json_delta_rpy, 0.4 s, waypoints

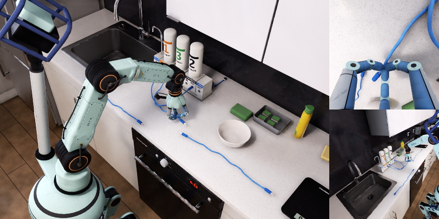R 471 -39 947, 2 -9 -100, 99 14 0, 3, tips 0 -11 133, 8 5 133, -5 5 131. Base. Camera -201 -886 2080, 41 58 -71, 81 -58 0

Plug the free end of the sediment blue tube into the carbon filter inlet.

{"arm": {"position": {"x": 8.1, "y": 43.7, "z": 24.1}, "rotation": {"roll": -0.2, "pitch": 0.6, "yaw": 25.8}, "grip": 0.00, "thumb": {"thumb_x": 0.0, "thumb_y": 11.1, "thumb_z": -7.7}, "index": {"index_x": -13.7, "index_y": -8.9, "index_z": -11.7}, "middle": {"middle_x": 10.8, "middle_y": -8.0, "middle_z": -10.0}}, "base": {"forward": 0.1, "left": 0.0, "turn_left": 0.0}}
